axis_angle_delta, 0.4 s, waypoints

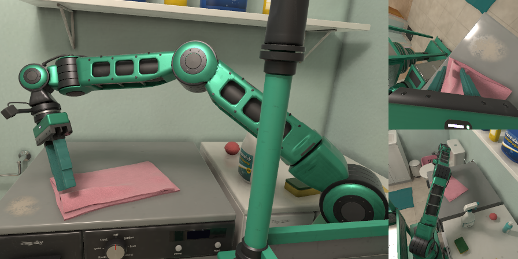R 470 568 914, -41 -28 -87, 72 49 -50, 44. Camera -219 408 1266, 94 -21 -28, -20 -98 7

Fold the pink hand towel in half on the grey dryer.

position: 0.0 0.0 0.2; rotation: -0.84 0.52 0.17 0.2; gripper: 7.2
